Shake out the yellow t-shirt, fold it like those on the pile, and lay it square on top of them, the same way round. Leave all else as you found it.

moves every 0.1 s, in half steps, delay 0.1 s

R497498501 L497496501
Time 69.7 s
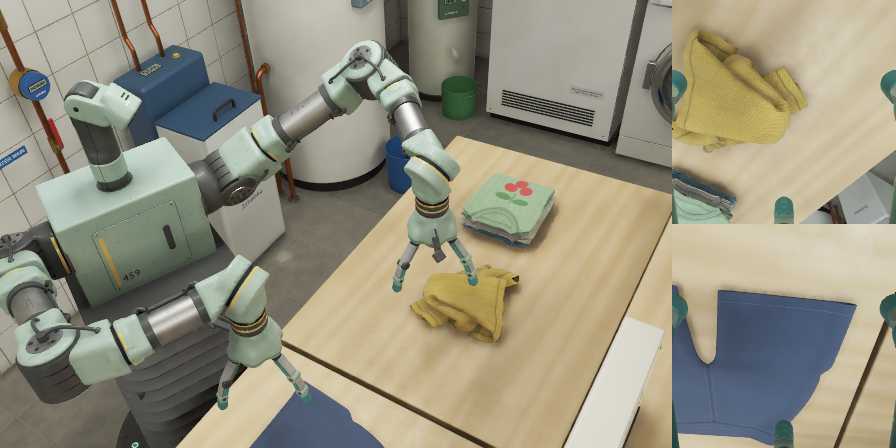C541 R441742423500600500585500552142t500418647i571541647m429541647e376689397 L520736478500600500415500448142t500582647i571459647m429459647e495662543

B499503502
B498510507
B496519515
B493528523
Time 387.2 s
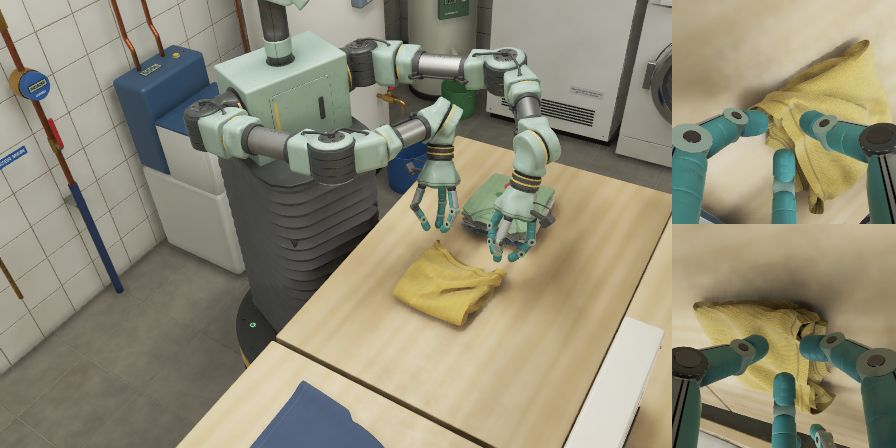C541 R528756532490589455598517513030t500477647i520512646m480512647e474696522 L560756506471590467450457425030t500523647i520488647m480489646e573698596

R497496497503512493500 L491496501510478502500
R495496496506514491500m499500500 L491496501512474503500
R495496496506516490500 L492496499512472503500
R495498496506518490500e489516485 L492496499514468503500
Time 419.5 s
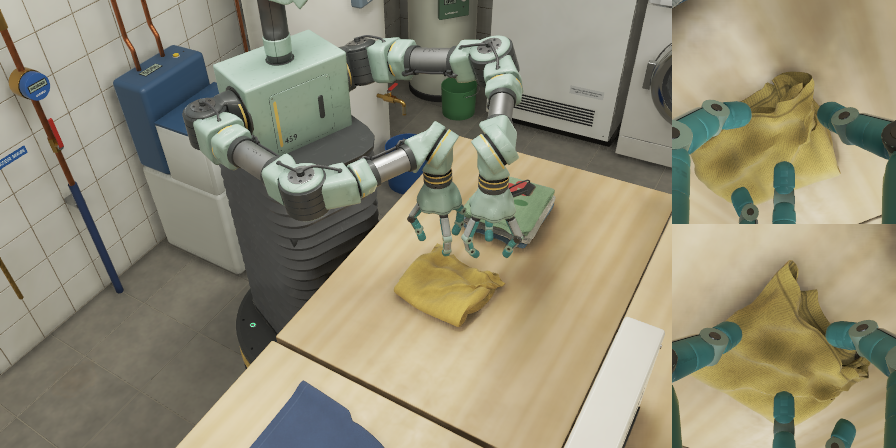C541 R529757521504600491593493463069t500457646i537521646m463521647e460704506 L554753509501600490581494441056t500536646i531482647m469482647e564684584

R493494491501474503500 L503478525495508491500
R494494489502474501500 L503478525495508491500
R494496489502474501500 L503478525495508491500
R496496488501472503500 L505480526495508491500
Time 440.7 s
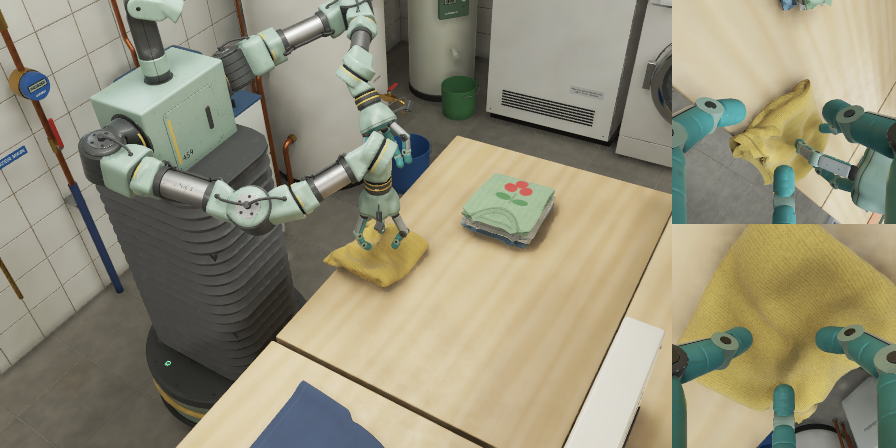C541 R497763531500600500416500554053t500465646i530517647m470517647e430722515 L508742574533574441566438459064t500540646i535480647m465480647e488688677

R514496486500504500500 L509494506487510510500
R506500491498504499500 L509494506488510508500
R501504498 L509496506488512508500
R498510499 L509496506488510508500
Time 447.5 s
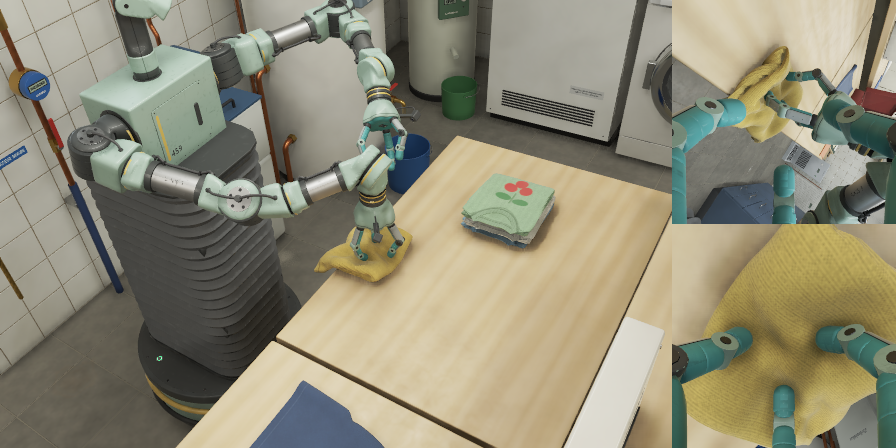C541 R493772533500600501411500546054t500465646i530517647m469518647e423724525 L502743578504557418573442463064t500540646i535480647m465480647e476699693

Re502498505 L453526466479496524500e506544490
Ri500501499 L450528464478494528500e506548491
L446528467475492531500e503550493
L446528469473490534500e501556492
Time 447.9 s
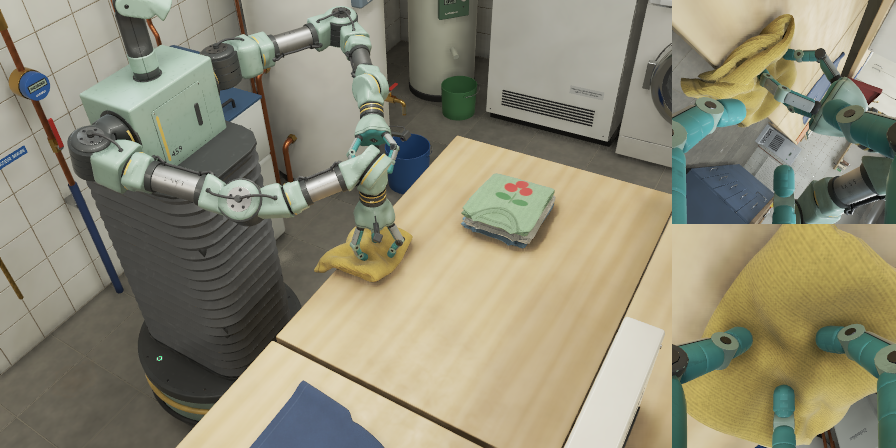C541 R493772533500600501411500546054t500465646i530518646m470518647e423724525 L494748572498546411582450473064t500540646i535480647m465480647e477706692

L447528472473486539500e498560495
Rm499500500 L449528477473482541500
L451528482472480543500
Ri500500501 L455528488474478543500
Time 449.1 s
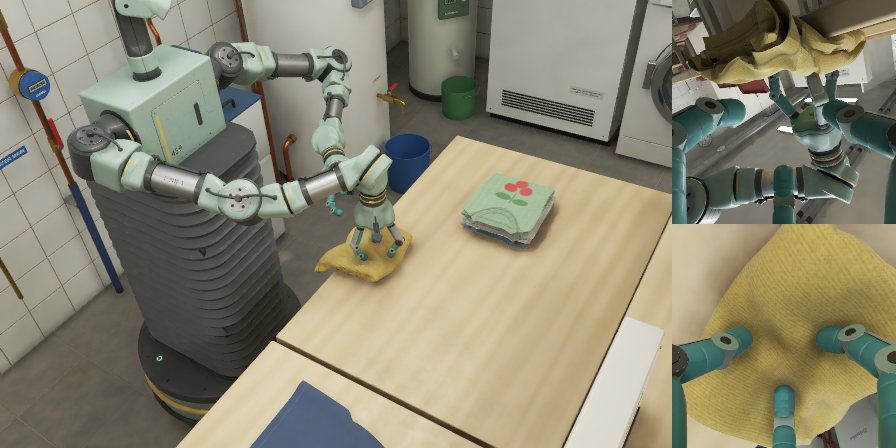C541 R493772533500600501411500546053t500465646i530518647m470518647e423724525 L477765571523509403594522525064t500540646i535480647m465480647e469737694

L491534533492470531500e468538515
L491532533495472528500e471532514
L493530532495476524500e471528512
Rm498501501 L492526529497480518500e476522512
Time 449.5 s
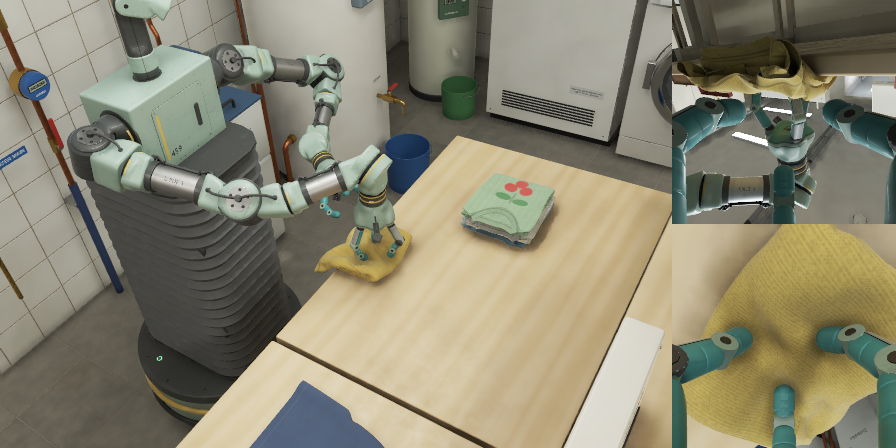C541 R493772533500600501411500546053t500465646i530518647m470518647e423724525 L477772577539511408582541539064t500540646i535480647m465480647e463744697

Ri501500500 L495522524498484514500e479518509
L494516519500486511500
L495508511499490508500
L495504507
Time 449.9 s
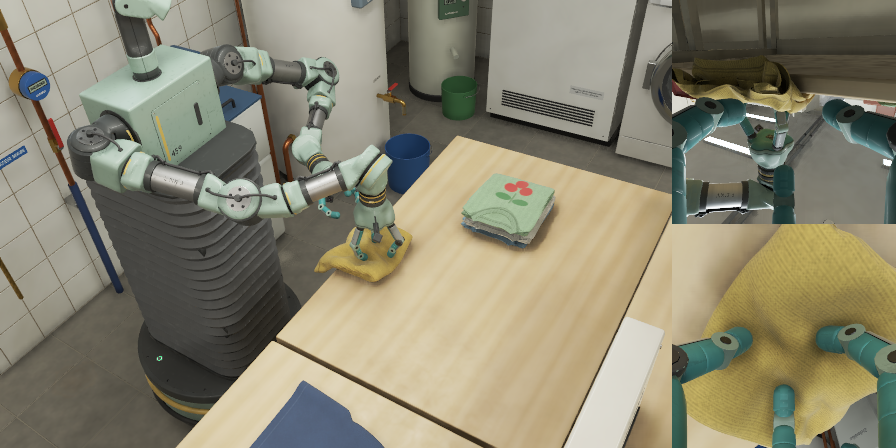C541 R493772533500600501411500546054t500465646i531517647m470518647e423724525 L476776582547513413574548547064t500540646i535480647m465480647e459747699

L497500501
Rm498500500
hold
Ri500500499
Rm499501500 Lt500501500i501499500m499500500
L497498497t500506500i505497500m495497500
L494502493500498500500
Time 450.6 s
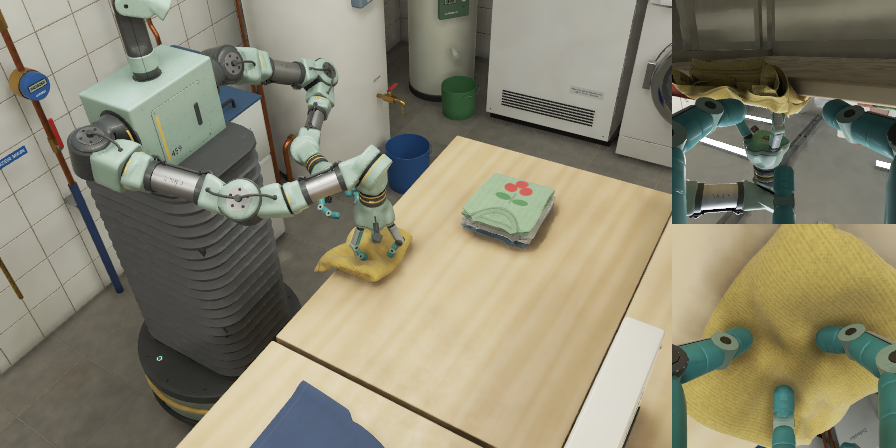C541 R493772533500600501411500546054t500465646i530517646m469517646e423724525 L476777582548514413572550548064t500540646i535480647m465480647e458748700

Ri500500501 L493506486500496500500
L490508483501494498500
L490510481499494497500
L489512478499492497500
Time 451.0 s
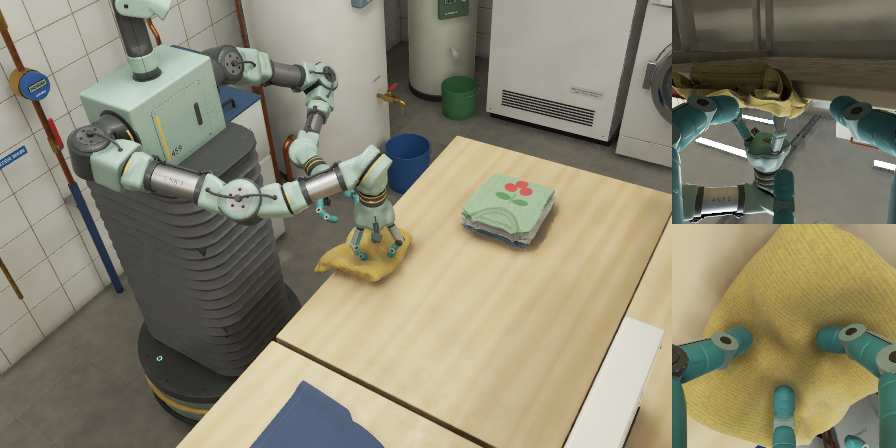C541 R493772533500600501411500546054t500465646i531517646m470518646e423724525 L476778580550513414572550549075t500546646i539477647m461477647e457751697

L490514477498492499500
L488514476498492499500
Ri500501500m499501501 L490514477498492499500
L491512479499492497500
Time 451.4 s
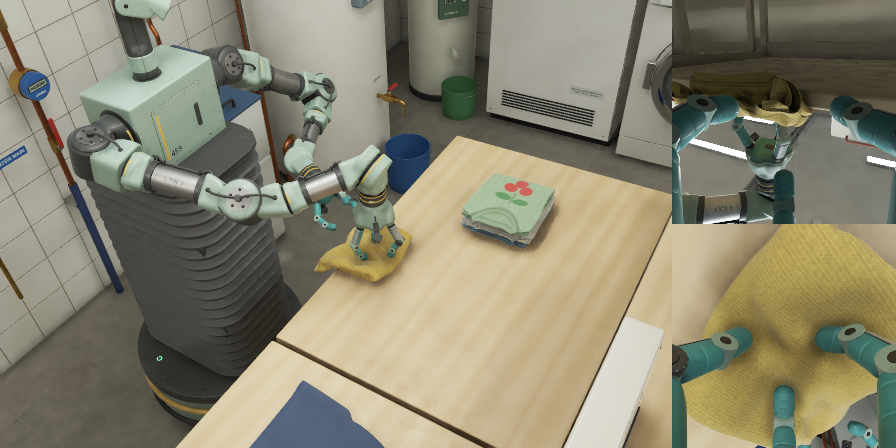C541 R493772533500600501411500546053t500465646i530517647m470518646e423724525 L474781576554512416570550552075t500546646i539477647m461477647e456758693

L492512484499494497500
L493510486
L496506490500496500500
hold
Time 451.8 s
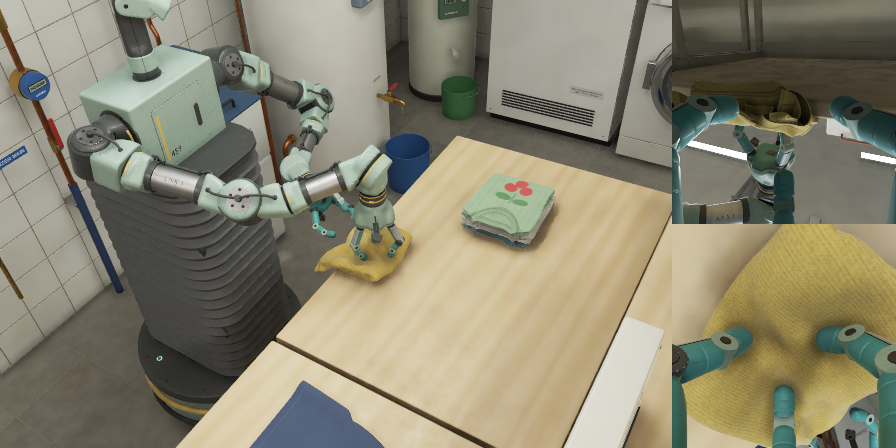C541 R493772533500600501411500546054t500465646i530518647m470518647e423724525 L473783573557511418568549554075t500546646i539477647m461477647e453763689

hold
hold
Lt500491500i493504500m491495500
Lt500493501i496502501
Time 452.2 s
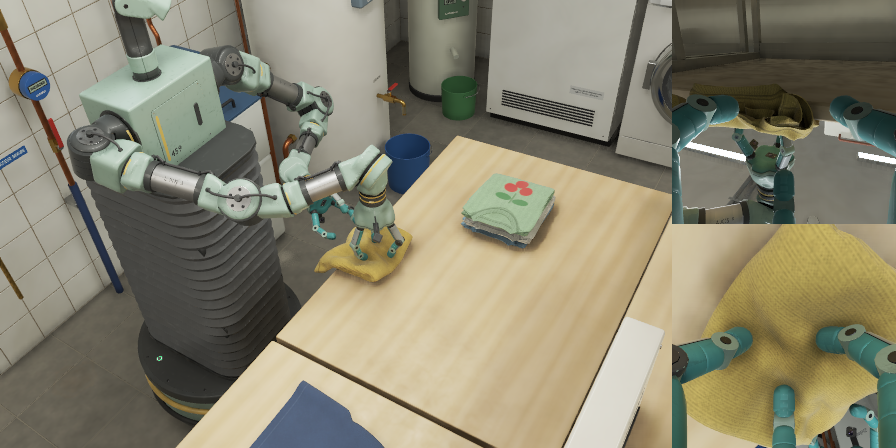C541 R493772533500600501411500546054t500465646i530518647m470518647e423724525 L473784572558511419567549555075t500546646i539477647m460477647e453765688

Lt500493501i496502501m491495500
Lt500493501i496502501m491495499
Lt500492500i495503500m492495499
Lt500491499i495503500m494496499
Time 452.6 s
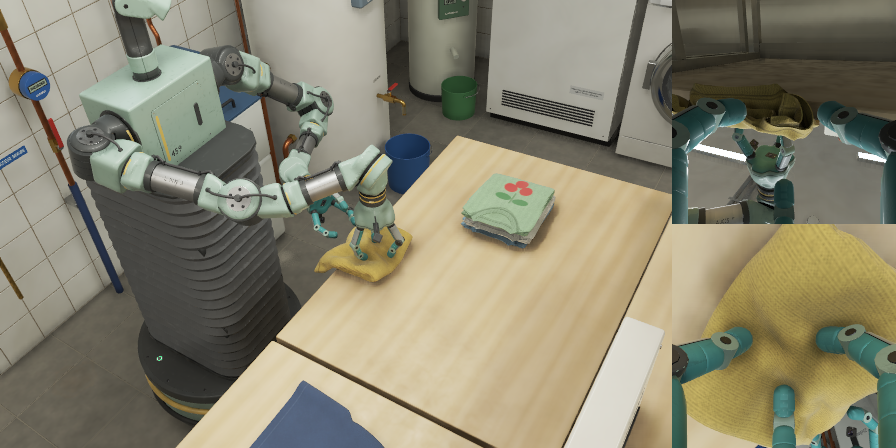C541 R493772533500600501411500546054t500465646i530518647m470518647e423724525 L473784572558511419567549555073t500535648i534481648m449471647e453765688

Lt500491499i495503500m496497500
Li495503500m497498500
Li495503500
Li494503499m497499500
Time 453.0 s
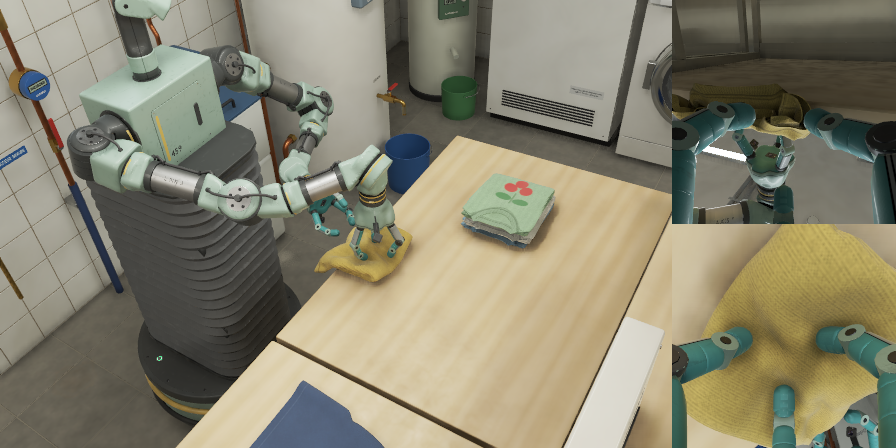C541 R493772533500600501411500546054t500465646i530518647m470518647e424724525 L473784572558511419567549555065t500525646i527485648m443467646e453765688

Li494503499
Li494503499m498499500
Ri501500500m498500500 Li495503499m498499500
Le508494497
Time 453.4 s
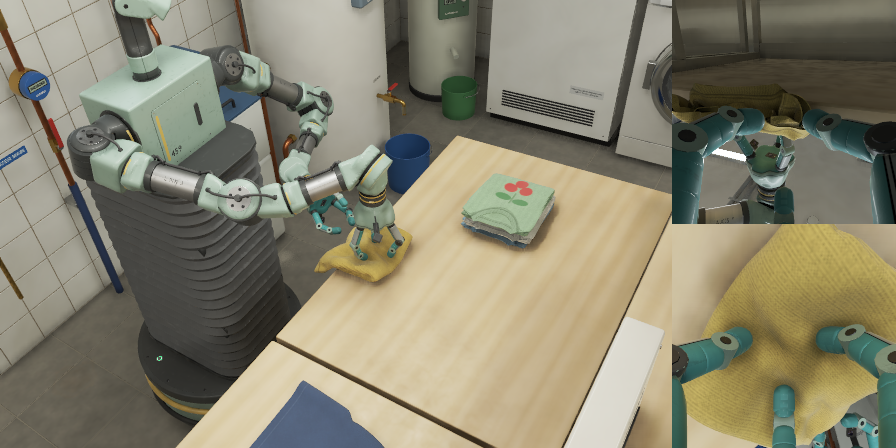C541 R493772533500600501411500546054t500465646i530518647m470518647e424724525 L473784572558511419567549555062t500525646i521488647m441466646e453765688

Lm498499500e523486492
Rm499500501 Li499501500m498499500e536474485
Lm498499500e545468479
Rm499501501 Lm498499500e547466476
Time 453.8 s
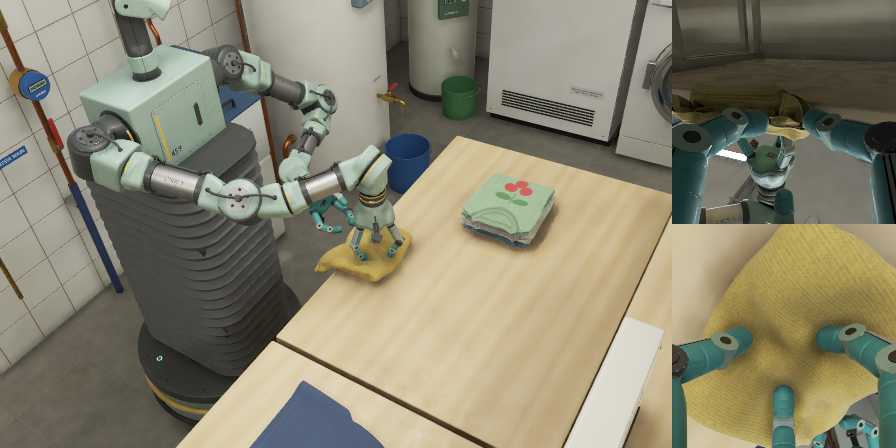C541 R493772533500600501411500546054t500465646i531517647m470517646e423724525 L473784572558511419567549555062t500525646i519489646m439465646e456763686

Le547466474
Ri500500501 Le545466473
Le543466470
Le541466467
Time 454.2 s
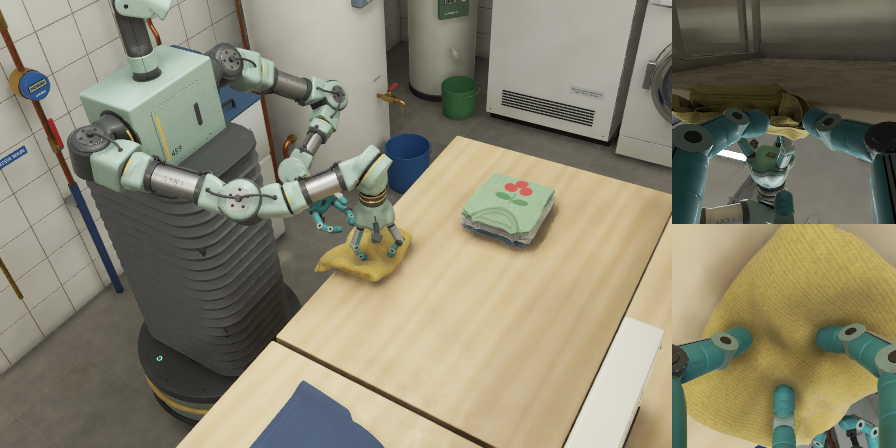C541 R493772533500600501411500546054t500465646i531517647m470517647e424724525 L473784572558511419567549555063t500525646i518489646m437464646e464757682

Le540466465
Ri500500499 Le539466462
L498500499498498499500e530476465
Ri500501499 L496506498497496497500
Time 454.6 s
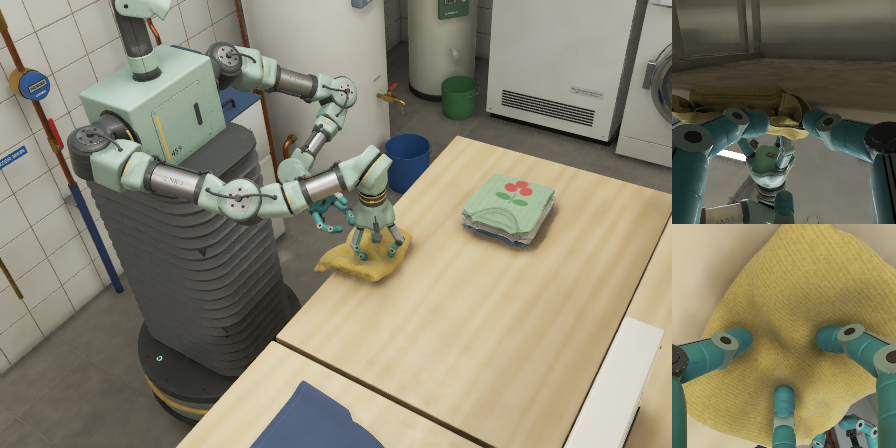C541 R493772533500600501411500546053t500465646i530517647m470517647e423724525 L473784573558511419567549555063t500525646i518489646m437464646e471751676

L495512496493494495500
L496516494492492493500
L497518490490490492500
L500522489491486490500
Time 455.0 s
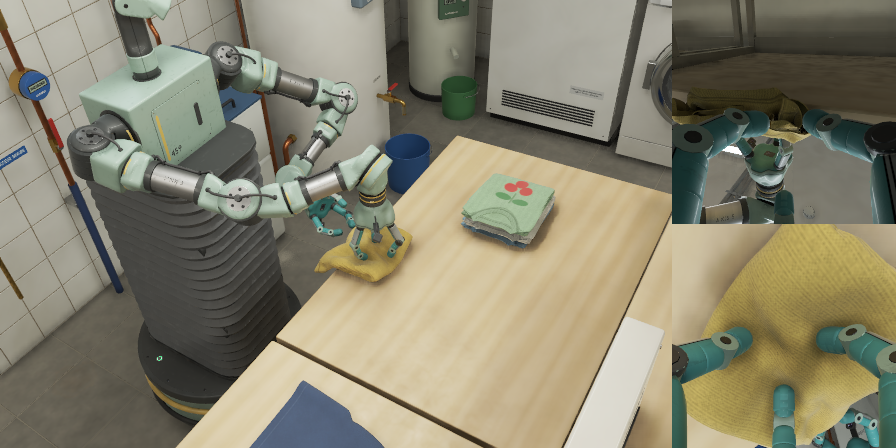C541 R493772533500600501411500546054t500465646i530518646m470517647e423724525 L473787572562505422567549556063t500525646i518489646m437464646e471754671

Rm498501500 L501522487489486489500
L502524484487484488500
Ri500500501 L505520483487484488500
L506516481487484488500
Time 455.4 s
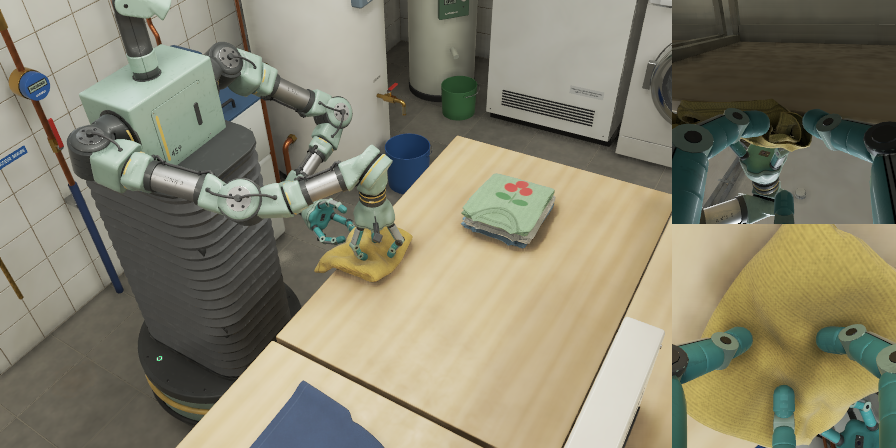C541 R493772533500600501411500546054t500465646i530518646m469518646e423724525 L474790569568496427565549558063t500525646i518489646m437464646e467761668

L510510480487484490500
L512504481490488492500e486526464
L515500480493492495500
Rm499500501 L520498478
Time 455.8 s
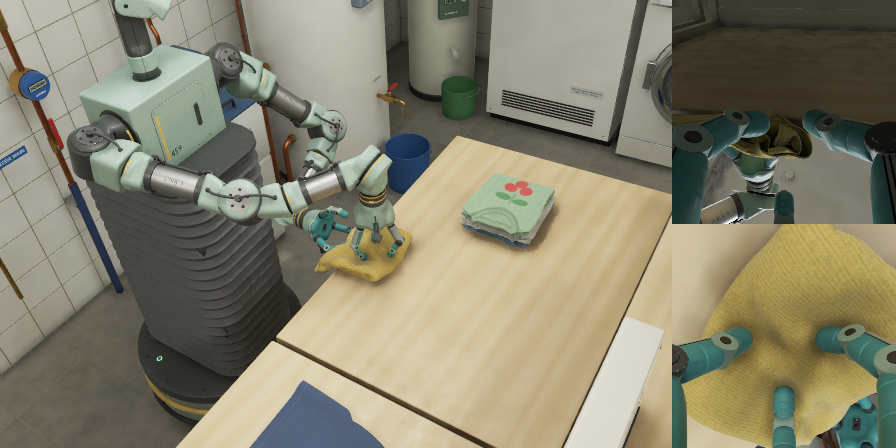C541 R493772533500600501411500546054t500465646i530518647m469518646e423724525 L476792566574487434563550560063t500525646i518489646m437464646e462768661

L523498475
L523498475
L523494475
L523492475
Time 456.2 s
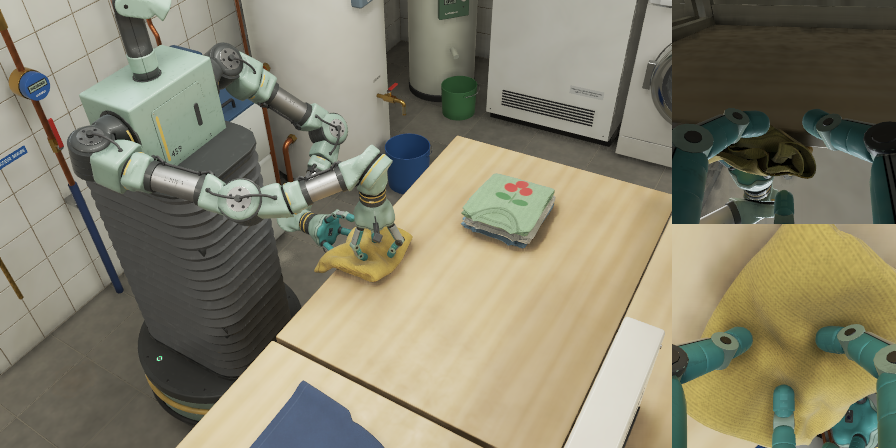C541 R493772533500600501411500546053t500465646i530518647m470517647e424724525 L481792562574486435563550560063t500525646i518489646m437464646e463769658

L522490477
L519492480
L514492486
L507494492
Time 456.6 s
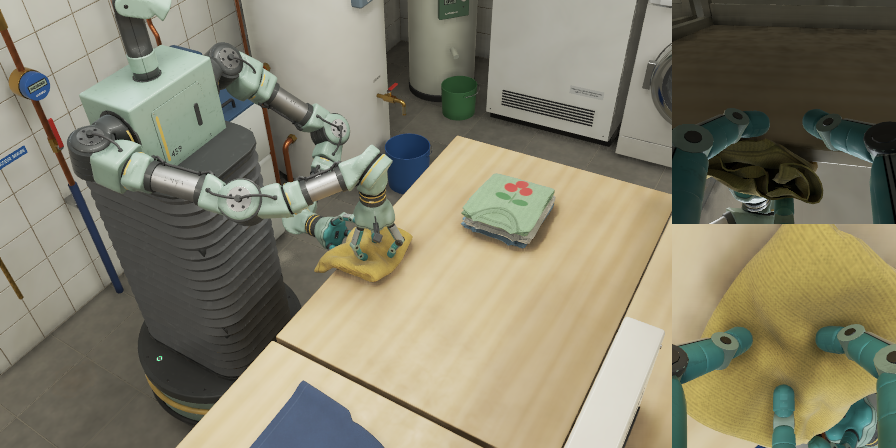C541 R493772533500600501411500546053t500465646i530518647m470517647e424724525 L485791558574486435563550560063t500525646i518489646m437464646e464768655

Ri500500499
hold
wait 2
L496496498e506494491
Rm499501500 L495494496
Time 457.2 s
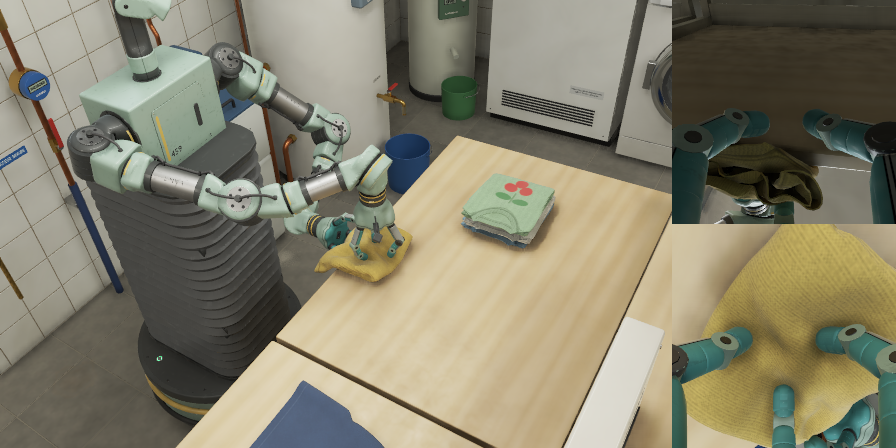C541 R493772533500600501411500546053t500465646i530517646m470517647e424724525 L486791557574486435563550560063t500525646i518489646m437464646e465767654

L495490496
Ri500500501 L493486495
L493484495
L495482496
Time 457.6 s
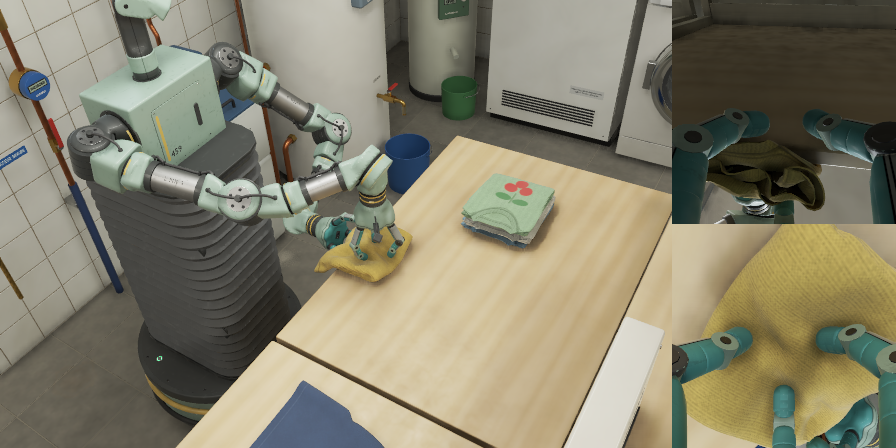C541 R493772533500600501411500546054t500465646i530518646m470518646e424724525 L485790557574486435563550560063t500525646i518489646m437464646e466766653

L495480496
L496478498
Rm498501501 L496478498
L498478499
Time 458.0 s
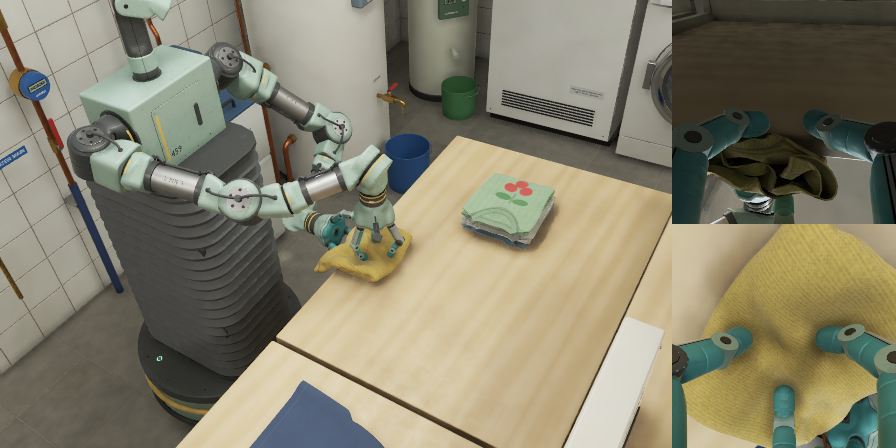C541 R493772533500600501411500546053t500465646i530517647m470518646e424724525 L484787556574486435562550560063t500525646i518489646m437464646e466766653

L498478499
L496478498
L494478500
L496480500
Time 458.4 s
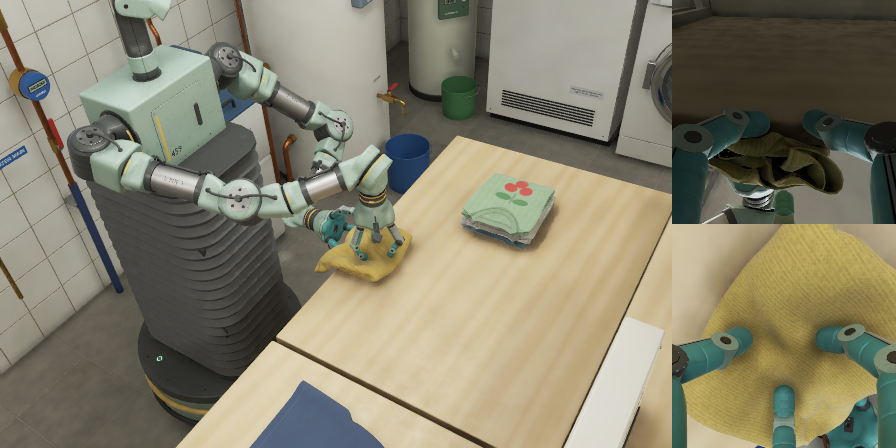C541 R493772533500600501411500546054t500465646i530517647m469518647e424724525 L484784556574486435562550560063t500525646i518489646m437464646e467765654

L496486500
L498492499501498498500
Rm499500501
hold
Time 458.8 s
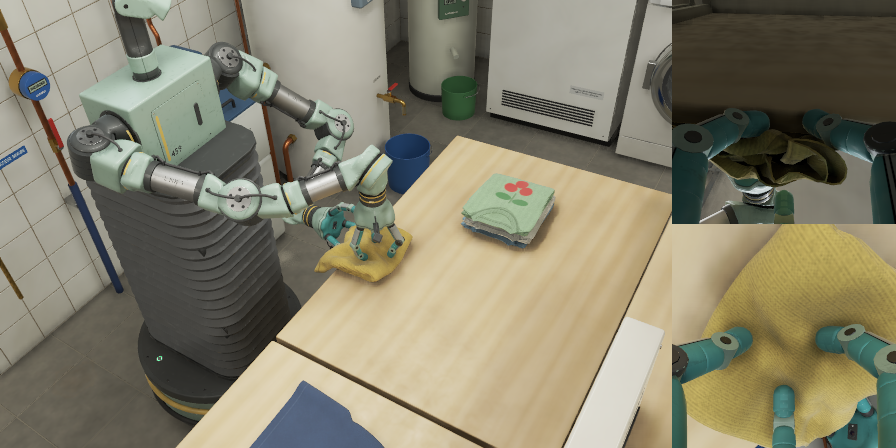C541 R493772533500600501411500546054t500465646i530517647m469518647e424724525 L484781556574486435562550560063t500525646i518490646m437464646e467764654

Ri501501500
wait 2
Rm499501500 Lt500496500i497502500m504502500
L496496500i496502500m505503500
Ri500500499 L496494500t500495500i496502500m505503500
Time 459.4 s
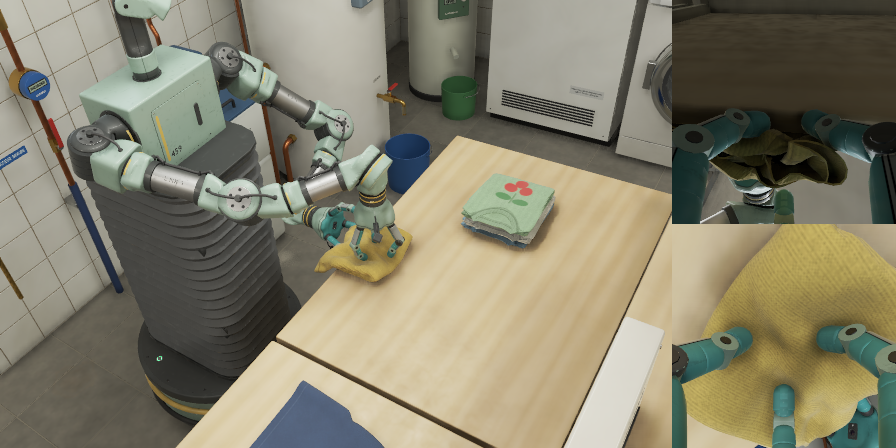C541 R493772533500600501411500546054t500465646i531518647m470517647e424724525 L484781556575486435562549561059t500523646i517490647m439465646e467764654

L496492500t500495500i496502500m505503500
L497492501t500495500i496502500m505503500
L497492501t500495500i496503500m505503500
Lt500495500i495503500m505503500
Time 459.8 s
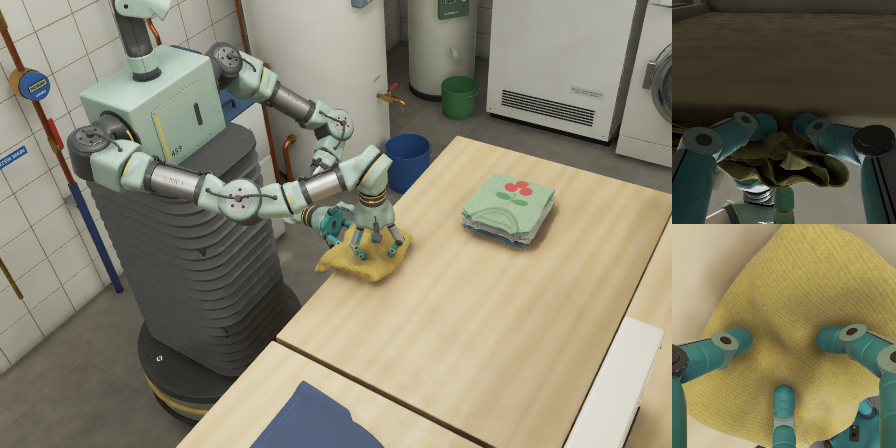C541 R493772533500600501411500546054t500465646i531518646m470518647e424724525 L484781556575486435562549561047t500516646i513493647m446469646e467764654

Ri500500501 Lt500495500i495503500m505503500
Rm498501501 L498496499t500495500i495503500m505503500
Lt500495500i495503499m505503500
Lt500495500i495503499m505503500
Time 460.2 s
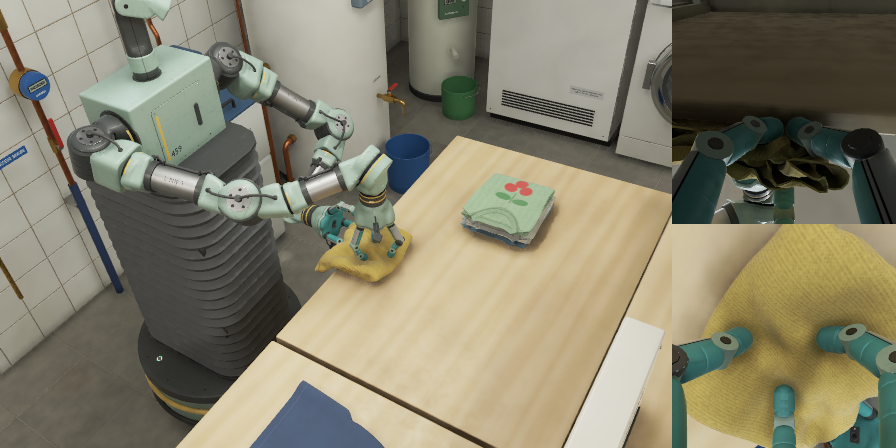C541 R493772533500600501411500546054t500465646i531518647m470518647e424724525 L484780556575486435562549561034t500510647i508496647m451472646e467764654

Rm498501500 Lt500495500i494503500m505503501
Lt500494499i494504499m505503500
Ri499500500 Lt500493499i494505498m505502500
Lt500496499i495505498m504502500
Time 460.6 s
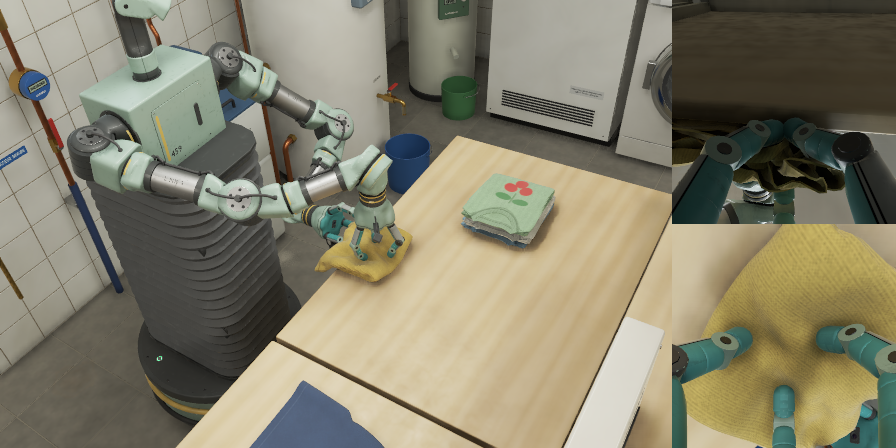C541 R493772533500600501411500546054t500465646i531518647m469518646e424724525 L484780556575486435562549561027t500508648i505495649m457475647e467764654

Lt500498498i497504498m504503500
Lm504503500
Lm504503500
Rm499500501 Lt500498499m504502500
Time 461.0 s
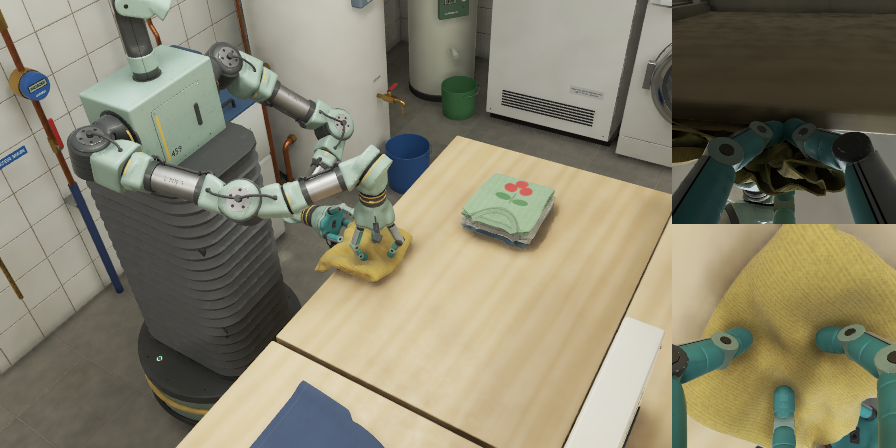C541 R493772533500600501411500546054t500465646i530517647m469518646e423724525 L484780556575486435562549561022t500508648i504496649m462478646e467764654

Lm504502500
Lm504502500
Lm504502500
Ri501500500 Lm504502500
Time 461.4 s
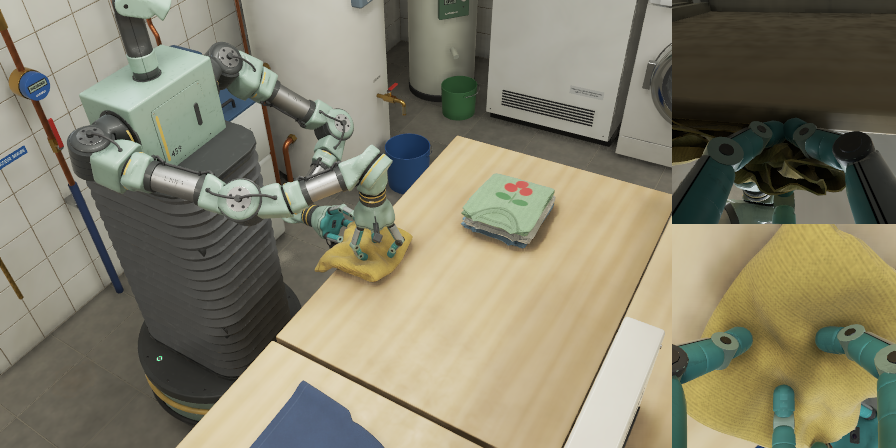C541 R493772533500600501411500546053t500465646i530517647m470517647e424724525 L484780556575486435562549561019t500508648i504496648m466481647e467764654

Lm504502500
Lm504502500
Lm504502500
Lm504502500
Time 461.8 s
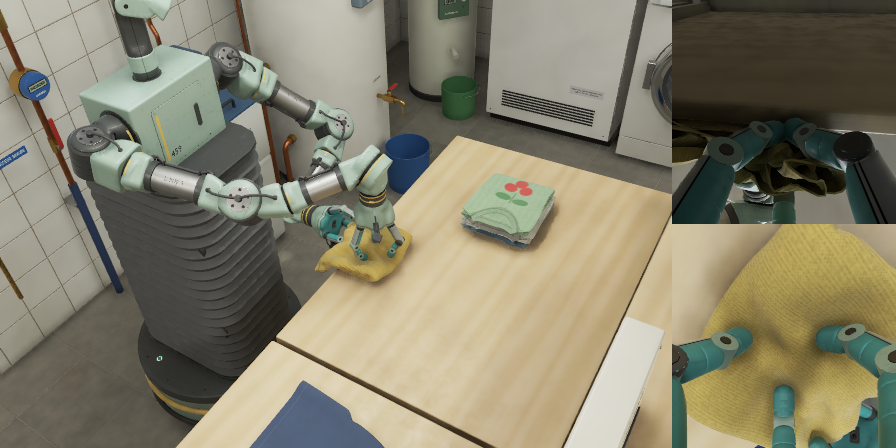C541 R493772533500600501411500546054t500465646i531517647m470517647e424724525 L484780556575486435562549561016t500508648i504496648m471483647e467764654

Lm504503500
Lm504503500
Lm504503500
Ri500501500 Lm504502500
